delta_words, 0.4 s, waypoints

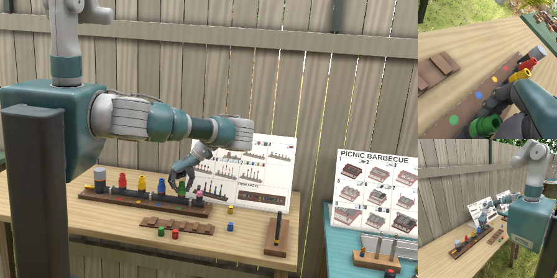R -69 661 1447, 0 100 0, -100 0 -8, 23, tips 15 27 124, 25 64 125, 7 65 125, -10 43 55, -22 42 50. Base. Camera 745, 2 30 95, 100 -5 0

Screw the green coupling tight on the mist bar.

R left 1 near 1 cw 18 close 15t504530489i497486495m499485494r500499500l501500501 B500500500
